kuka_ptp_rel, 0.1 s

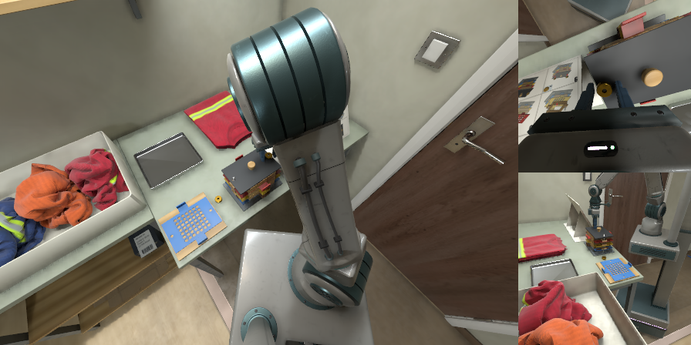R joints -62 24 -45 122 25 43 152, 432 166 134, 0 0 -100, -48 88 0, 38. Torso joints 505. Base. Head 6 57. Camera -7 157 702, 54 5 -84, 10 -100 0

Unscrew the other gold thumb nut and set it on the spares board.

GRIP(0.4)
